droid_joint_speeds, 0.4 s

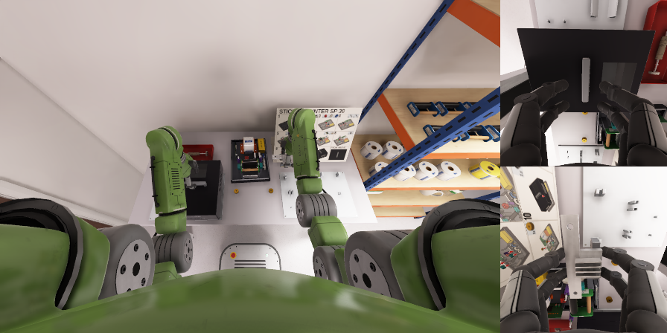R joints -2 0 50 59 125 141 -55, 533 -182 147, -1 -1 -100, -100 -4 1, 47, tips 18 -31 146, 18 32 146, -18 32 146, -18 -32 146. L joints 9 -37 79 72 118 151 -72, 409 252 188, 0 0 -100, 100 0 0, 46, tips 18 31 147, 18 -31 147, -18 -31 146, -18 31 147. Torso joints 848. Base. Head 0 60. Camera 100 0 827, 50 0 -87, 0 -100 0

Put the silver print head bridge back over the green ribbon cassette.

[-0.33, 0.23, -0.19, -0.06, 0.06, -0.07, 0.37, 0.74, 0.000, 0.000, 0.000, 0.000, 0.000, 0.000, 0.000, 0.000, 0.000, 0.000, 0.000, 0.000, 0.00, 0.00, 0.00, 0.00, 0.00, 0.00, 0.00, 0.63, 0.000, 0.000, 0.000, 0.000, 0.000, 0.000, 0.000, 0.000, 0.000, 0.000, 0.000, 0.000, 0.000, 0.000, 0.000, 0.000, 0.00, 0.00]
